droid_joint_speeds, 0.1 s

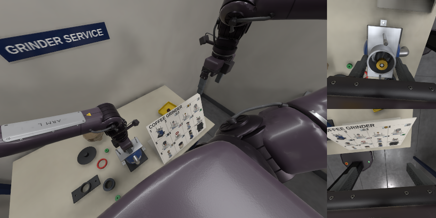R joints 28 140 -16 126 -77 47 112, 282 -426 464, 0 0 -100, 0 -100 0, 110. L joints 99 2 -118 95 -62 6 -88, 406 -32 167, 0 1 -100, -100 -1 0, 59. Torso joints 805. Base. Camera 113 -49 751, 50 -39 -77, -62 -79 0

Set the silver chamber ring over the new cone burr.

[0.00, 0.00, 0.00, 0.00, 0.00, 0.00, 0.00, 0.00, 0.01, -0.02, 0.01, -0.01, -0.02, 0.01, 0.01, 0.29, -0.001, 0.000, 0.000, 0.00]
